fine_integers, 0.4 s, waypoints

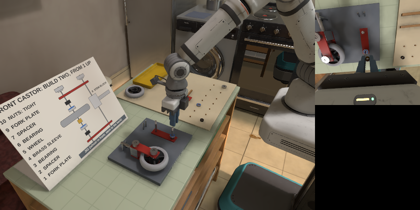R 426 417 903, 0 -1 -100, 10 -100 1, 12. Camera 87 975 1453, 48 -65 -59, -81 -59 -1
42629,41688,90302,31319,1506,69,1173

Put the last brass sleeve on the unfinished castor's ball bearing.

42567,42631,90078,31359,1509,74,0
